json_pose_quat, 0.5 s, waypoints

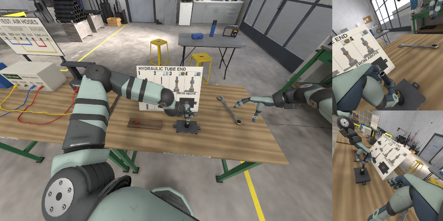R 594 -163 201, -34 24 -91, 57 82 0, 81, tips 13 -10 103, 18 89 104, 3 89 105, -11 90 102. L 527 77 114, 8 -42 -91, -98 -20 0, 11, tips 14 -22 91, 14 -55 92, 5 -38 53, -8 -36 46. Base. Head 25 49. Camera 126 33 613, 59 28 -76, 43 -90 0
{"right": {"position": [0.594, -0.163, 0.201], "rotation": [0.204, -0.291, -0.932, -0.065], "gripper": 0.081, "thumb": [0.013, -0.010, 0.103], "index": [0.018, 0.089, 0.104], "middle": [0.003, 0.089, 0.105], "ring": [-0.011, 0.090, 0.102]}, "left": {"position": [0.527, 0.077, 0.114], "rotation": [0.138, 0.757, -0.617, 0.168], "gripper": 0.011, "thumb": [0.014, -0.022, 0.091], "index": [0.014, -0.055, 0.092], "middle": [0.005, -0.038, 0.053], "ring": [-0.008, -0.036, 0.046]}, "base": [0.000, 0.000, 0.000], "head": [0.442, 0.859]}

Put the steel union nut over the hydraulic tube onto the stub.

{"right": {"position": [0.594, -0.163, 0.200]}, "left": {"position": [0.528, 0.077, 0.070], "rotation": [0.112, 0.816, -0.535, 0.189], "gripper": 0.000, "thumb": [0.014, -0.027, 0.089], "index": [0.016, -0.048, 0.089]}}
